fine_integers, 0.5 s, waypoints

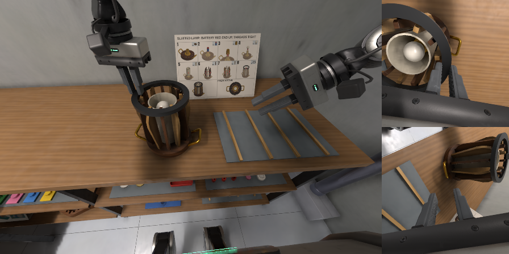R 374 -217 206, 16 69 -71, 16 69 71, 31. L 453 119 227, 0 0 -100, 23 97 0, 14. Base. Head -5 48. Camera 119 -7 424, 67 -6 -74, -9 -100 0
37423,-21652,20606,3140,28090,11644,3078,45336,11867,22657,3711,31164,-52,1414,0,0,0,-884,8360

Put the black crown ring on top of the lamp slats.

37417,-21652,20610,3140,28089,11644,3078,45356,11861,22026,3715,31168,-85,0,5,0,0,-881,8355
